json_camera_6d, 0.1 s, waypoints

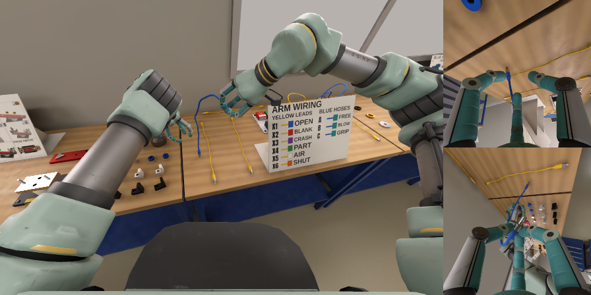R 19 -128 470, -53 27 80, -56 59 -58, 7, tips 0 -15 146, 6 8 142, -5 8 142. L -176 -58 696, 41 64 65, -25 -61 75, 44, tips 0 30 146, 26 -15 147, -27 -15 147. Base. Head 0 46. Camera 577, 0 -69 -72
{"right": {"position": [0.019, -0.128, 0.470], "rotation": [0.633, 0.757, 0.163, -0.561, 0.594, -0.576], "gripper": 0.007, "thumb": [0.000, -0.015, 0.146], "index": [0.006, 0.008, 0.142], "middle": [-0.005, 0.008, 0.142]}, "left": {"position": [-0.176, -0.058, 0.696], "rotation": [-0.878, 0.469, 0.096, -0.245, -0.613, 0.751], "gripper": 0.044, "thumb": [0.000, 0.030, 0.146], "index": [0.026, -0.015, 0.147], "middle": [-0.027, -0.015, 0.147]}, "base": [0.000, 0.000, 0.000], "head": [0.001, 0.800]}

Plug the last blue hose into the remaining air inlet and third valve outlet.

{"right": {"position": [0.019, -0.127, 0.471], "rotation": [0.635, 0.755, 0.165, -0.558, 0.596, -0.578], "gripper": 0.006, "thumb": [0.000, 0.008, 0.133], "index": [-0.011, -0.007, 0.127], "middle": [0.012, -0.007, 0.128]}, "left": {"position": [-0.174, -0.058, 0.696], "rotation": [-0.878, 0.470, 0.097, -0.245, -0.613, 0.751], "gripper": 0.044, "thumb": [0.000, 0.030, 0.146], "index": [0.026, -0.015, 0.147], "middle": [-0.027, -0.015, 0.146]}, "base": [0.000, 0.000, 0.000], "head": [0.007, 0.802]}
